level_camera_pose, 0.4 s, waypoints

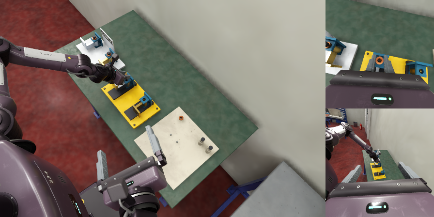R -62 467 136, -27 36 89, 87 -30 39, 110. L -153 939 638, 44 75 49, 74 0 -67, 22. Camera 1929, 4 90 43, 100 -4 0
R484617284473536589587470539110 L462735410544575549574500433022

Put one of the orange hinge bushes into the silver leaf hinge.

L462738410544575549574500432000
